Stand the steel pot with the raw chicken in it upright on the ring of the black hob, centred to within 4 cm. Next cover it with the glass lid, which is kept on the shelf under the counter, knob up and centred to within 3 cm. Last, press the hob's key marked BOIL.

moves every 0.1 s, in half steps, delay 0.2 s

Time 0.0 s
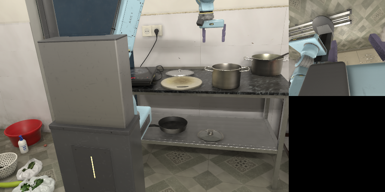C522 R567549528500600500597500475072e496477494

hold
B500496500
B500486500
B501472500
B501460500
B500450500
B501444500
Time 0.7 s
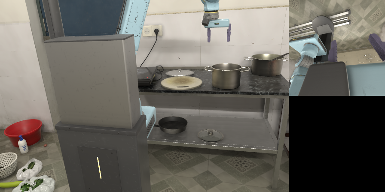C522 R575549527500600500597500475072e502477493

B502442500
B501443501
B500447501
B501456500
B501467500
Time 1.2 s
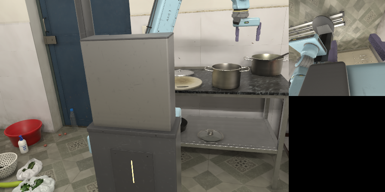C522 R605549519500600500597500475072e531477486

B500480500
hold
hold
hold
hold
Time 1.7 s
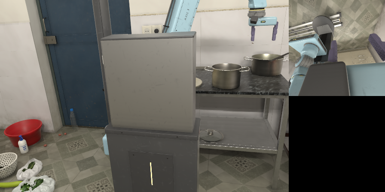C522 R617549517500600500597500475072e546477482

hold
hold
R500502506500504500468
R500506513500508500500
R502510520500510500500
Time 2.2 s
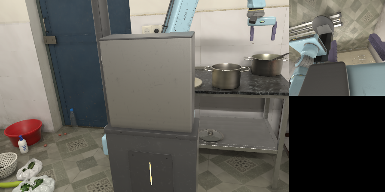C522 R617549517500600500597500475072e546477482

R502512526500514500500
R500514532500518500500
R498516537500522500500
R499518546500526500500
R500520552500530500500
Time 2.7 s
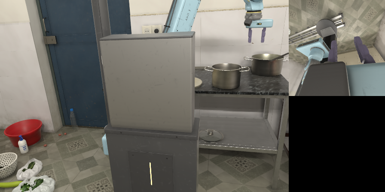C522 R617552524500600500592500462040e548478484

R501520555500530500500
R501520555500530500500
R501522555500532500500
R500522557500532500500
R499522554500530500500
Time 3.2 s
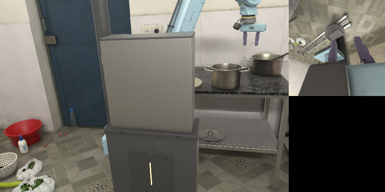C522 R617558538500600500578500437040e554481491

R500524552500530500500
R500524552500530500500
R501524555501530498500
R501522553501530498500
R500522552500532500500
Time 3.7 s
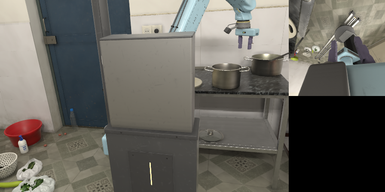C522 R617563552499600499559500419040e559486501

R500524552500532500500
R501524555500530500500
R499522554502530501500
R498524552502530501500
R498524552500530500500
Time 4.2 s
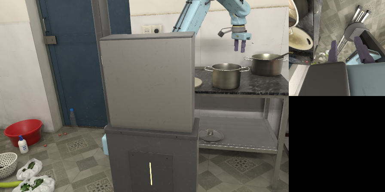C522 R617570566500600499532499405040e563492512

R500522552500530500500e511528537
R499524554500532500500e511530537
R498526556500532500500
R500530559501530498500
R500534563501530498500
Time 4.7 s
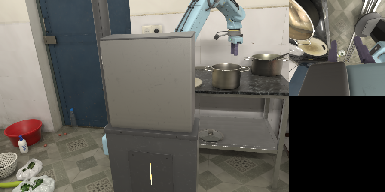C522 R617577582499600500500500400040e566499523

R503544566500526500500
R507552570500522500500
R506554563500514500500
R504548552
R506542540
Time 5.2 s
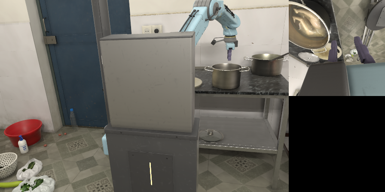C522 R618587598500600499477499403040e569513537

R506538532
R506528521
R502518513
R500508506
hold
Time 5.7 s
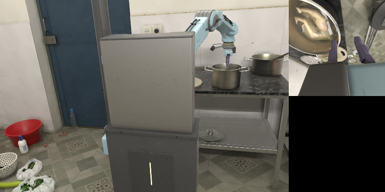C522 R619598609500600499475499403040e571526546

hold
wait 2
R503506499
R503512499
R501520498
R501526498
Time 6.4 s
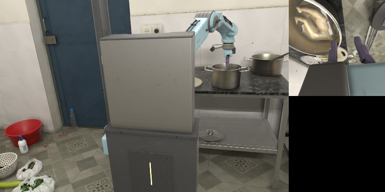C522 R619599610500600500475500403040e572528547

R501536498500502500500
R503540499
R503540497
R504540495
R503540497
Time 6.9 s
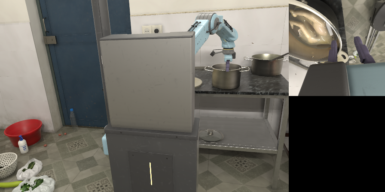C522 R620607609500600500475500403040e573531548

R501538498
R499532497
R499528496
R499522496
R497520495
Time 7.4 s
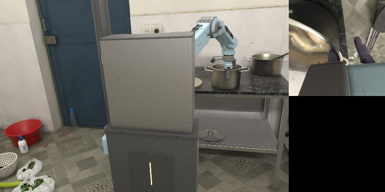C522 R620617608500600500475500403040e574535549

R497512495
hold
hold
hold
R499502496500500500460
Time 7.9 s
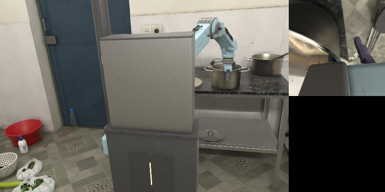C522 R620621608500600500475500403040e575536549

hold
hold
hold
hold
hold
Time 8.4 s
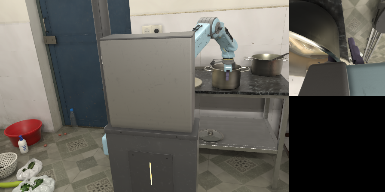C522 R620621608500600501475501403020e575535549

hold
R499502497
hold
hold
R499500497
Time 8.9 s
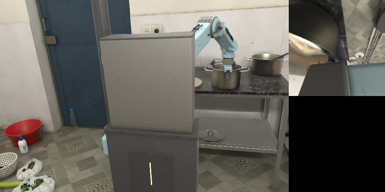C522 R620621608501600502473502404003e575535548

R499498497
R499494497
R498488499
R497484501497496501500
R497480501502496501500
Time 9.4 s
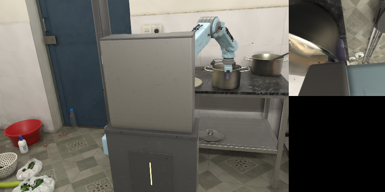C522 R620621608501600502473502404003e575534548

R499478502
R499474502507500498500
R503472505511500497500
R503470505511500497500
R503474503
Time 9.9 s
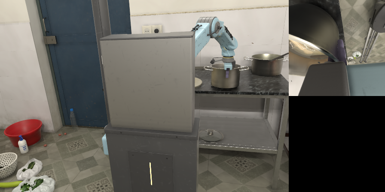C522 R619618607499600498475498403003e574534549

R503470503511500497500e508476484
R502474501513500498500e508478482
R502480501e506480487
R500488500e504486495
R501490503509500497500e505490497
